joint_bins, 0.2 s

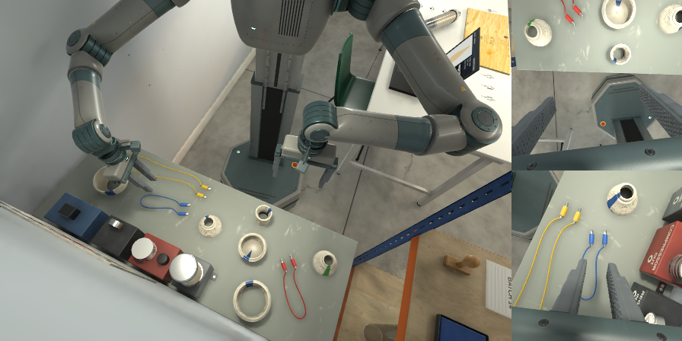R joints 46 51 -56 95 79 -81 -62, 578 -310 211, -3 29 -96, 99 11 0, 31. L joints 74 41 -82 123 -101 95 -99, 494 169 336, 0 0 -100, 0 -100 0, 128. Torso joints 931. Base. Camera 890 110 1034, -48 -9 -87, -24 97 4

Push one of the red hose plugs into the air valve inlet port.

137 117 125 119 137 116 101 62 128 128 128 128 128 128 128 255 128 128 128 128
